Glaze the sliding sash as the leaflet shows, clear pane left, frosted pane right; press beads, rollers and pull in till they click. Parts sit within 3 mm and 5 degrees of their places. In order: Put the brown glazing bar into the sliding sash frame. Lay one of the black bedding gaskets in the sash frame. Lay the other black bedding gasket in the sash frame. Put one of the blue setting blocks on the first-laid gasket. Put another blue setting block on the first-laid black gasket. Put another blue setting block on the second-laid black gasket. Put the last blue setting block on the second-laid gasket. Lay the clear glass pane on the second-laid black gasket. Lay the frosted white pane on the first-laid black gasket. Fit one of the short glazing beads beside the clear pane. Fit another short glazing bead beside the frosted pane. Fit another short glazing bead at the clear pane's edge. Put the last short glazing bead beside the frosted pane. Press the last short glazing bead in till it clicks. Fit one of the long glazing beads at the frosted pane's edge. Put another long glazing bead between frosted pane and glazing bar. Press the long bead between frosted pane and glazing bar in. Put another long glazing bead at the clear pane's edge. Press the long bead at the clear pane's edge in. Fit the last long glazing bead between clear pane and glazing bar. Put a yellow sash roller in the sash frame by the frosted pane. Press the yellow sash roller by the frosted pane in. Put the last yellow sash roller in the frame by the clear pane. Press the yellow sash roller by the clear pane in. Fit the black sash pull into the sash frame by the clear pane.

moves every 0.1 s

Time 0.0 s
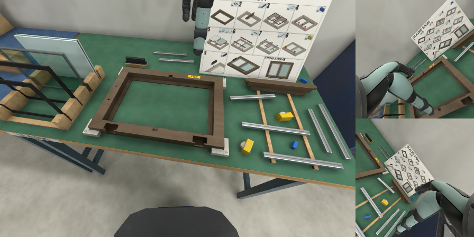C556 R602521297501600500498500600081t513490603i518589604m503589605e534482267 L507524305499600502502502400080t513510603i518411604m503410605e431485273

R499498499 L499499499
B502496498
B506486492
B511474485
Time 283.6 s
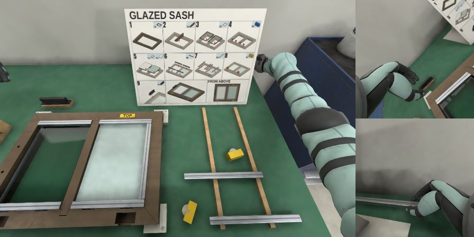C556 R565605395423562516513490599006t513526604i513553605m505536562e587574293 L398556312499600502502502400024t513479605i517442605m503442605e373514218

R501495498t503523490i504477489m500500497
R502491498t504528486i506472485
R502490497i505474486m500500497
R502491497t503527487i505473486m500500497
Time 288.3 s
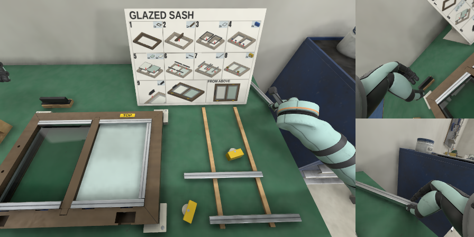C556 R590603333490581557595490530003t515528604i514550604m505538553e619591246 L398556312499600502502502400024t513479605i517442605m503442605e373514219

R500502493t500508498i501493498e495510494
R500502498t499500500i500501500e494509499
Rt499499500i500501500
R500497499t499499500i500502500
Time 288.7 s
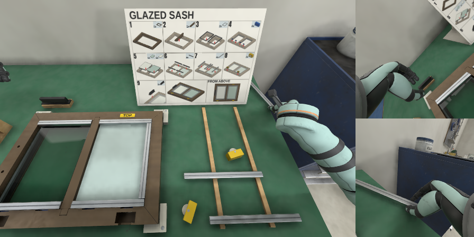C556 R590604332490581557595490530007t514526604i514553605m505538553e617595244 L398556312499600502502502400024t513479605i517442605m503442605e373514218

R502489498t499498500i500502500e495506502
R504482498t499493500i500506500m500500501e490511503
R503480498t499492500i499508500m500499505e488512505
R502481498i499506500m500498506e490507507
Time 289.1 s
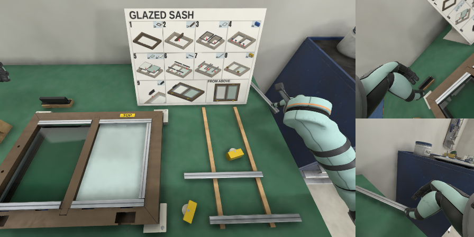C556 R591598332490581557595491530014t513521604i514558605m505537554e614598245 L398556312499600502502502400024t513479605i517442605m503442605e373514218

R501488499m500499506
Rm500500505
R500499499
hold
Rm500500501
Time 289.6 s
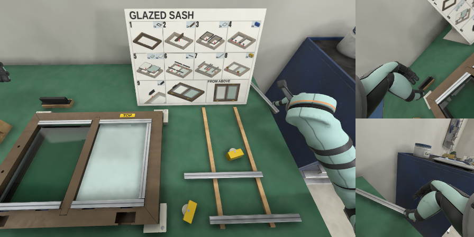C556 R591596332490581557595490530018t513518604i513561605m505536561e613599246 L398556312499600502502502400024t513479605i517442605m503442605e373514218

Rt500497501i500504501m500500504
Rt500488502i501513502m499501518
Rt500479501i503522501m498524538
Rt500476498i504522498m498546538
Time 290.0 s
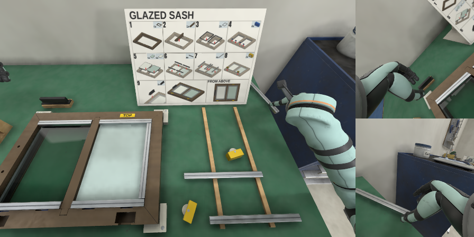C556 R591596332490581557595490530046t513503606i514578607m504545590e613599246 L398556312499600502502502400024t513479605i517442605m503442605e373514218

Rt500482497i504516497m499546525
Rm500531508
Rm500517500
hold
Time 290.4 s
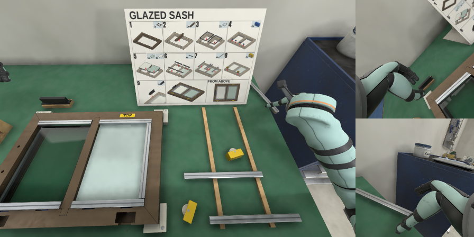C556 R591596332490581557595490530081t513490603i517588605m503587606e613599246 L398556312499600502502502400024t513479605i517442605m503442605e373514218

hold
R500493501499496499500t500502501i500497501m500497500
R500489502498491497500t500508501i500491501m500491500
R500491503497488495500t500511501i500488500m500488500
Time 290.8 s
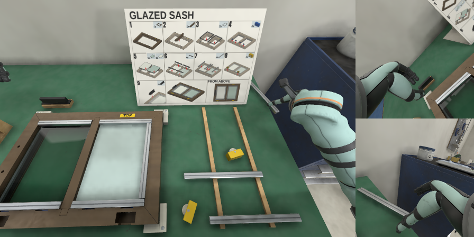C556 R591593332488583554591488539077t512493604i517582607m503584605e615597246 L398556312499600502502502400024t513479605i517442605m503442605e373514218

R500495504496485494500t500512501m500488500
R500497504496483494500m500488500
R499497503496483494500t500506499i500494499m500488500
R499497503496483494500t500504498i500489500m500488500
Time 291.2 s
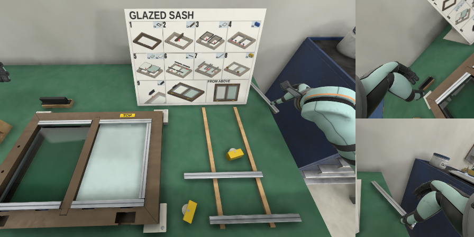C556 R590593334484588545577483561054t513504605i517572605m503569605e621589245 L398556312499600502502502400024t513479605i517442605m503442605e373514218

R499498504496483494500t500507499i500487500m500493500
R499498504496483494500t500511500i500495500m500495500
R500497504496484494500t500511500i500495500m500496500
R499498504496484495500t500506500i500496500
